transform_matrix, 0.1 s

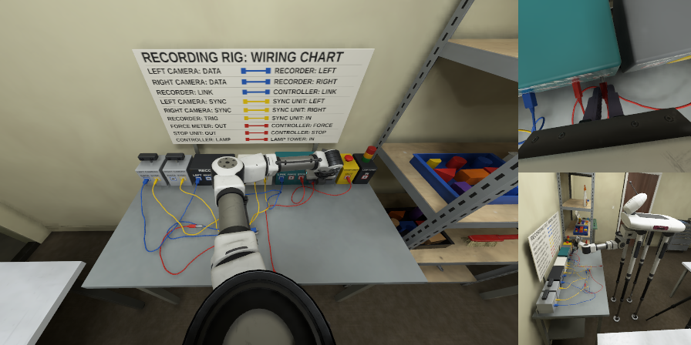R 789 -252 65, 40 0 -92, 1 -100 0, 12. Base. Head 0 46. Camera 250 0 672, 70 0 -72, 0 -100 0
matrix: 0.918 0.011 0.397 0.789 0.012 -1.000 0.000 -0.252 0.397 0.005 -0.918 0.065; gripper: 0.012
base: 0.000 0.000 0.000
head: 0.000 0.798

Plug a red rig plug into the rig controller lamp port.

matrix: 0.913 0.009 0.408 0.801 0.011 -1.000 -0.003 -0.252 0.408 0.008 -0.913 0.065; gripper: 0.000
head: 0.002 0.798
